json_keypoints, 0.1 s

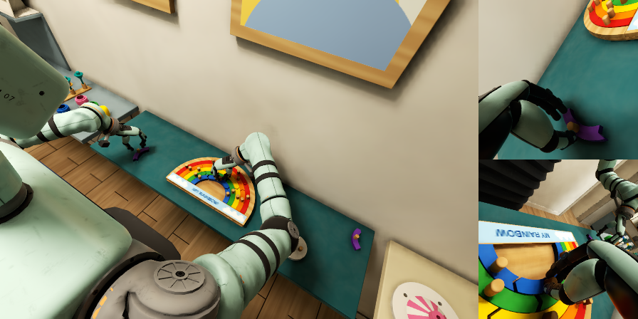R 472 -31 38, -1 9 -100, -52 85 8, 4, tips 13 30 104, 20 47 105, 6 47 106. L 402 313 45, 0 0 -100, -94 34 0, 25, tips 13 -20 104, 20 -58 105, 5 -58 105. Base. Camera 70 -300 707, 58 29 -76, 53 -85 8
{"right": {"points": [473.1, -42.0, 157.2, 478.3, -41.6, 36.7, 465.7, -21.2, 38.6], "thumb": [13.3, 30.3, 104.1], "index": [20.3, 47.0, 105.4], "middle": [5.6, 47.0, 105.5]}, "left": {"points": [401.6, 312.9, 164.8, 380.5, 320.8, 44.8, 423.0, 305.4, 44.8], "thumb": [12.7, -20.4, 104.2], "index": [20.2, -58.2, 105.2], "middle": [5.1, -58.2, 105.2]}, "base": [0.0, 0.0, 0.000]}

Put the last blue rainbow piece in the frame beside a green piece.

{"right": {"points": [472.7, -36.3, 153.8, 477.8, -37.1, 33.5, 467.2, -20.2, 34.6], "thumb": [13.2, 37.9, 101.6], "index": [19.0, 42.1, 103.6], "middle": [5.5, 43.9, 104.1]}, "left": {"points": [401.6, 313.0, 164.7, 380.4, 320.9, 44.7, 423.1, 305.4, 44.7], "thumb": [12.9, -20.7, 104.2], "index": [20.1, -58.0, 105.2], "middle": [5.1, -58.3, 105.1]}, "base": [0.0, 0.2, 0.000]}
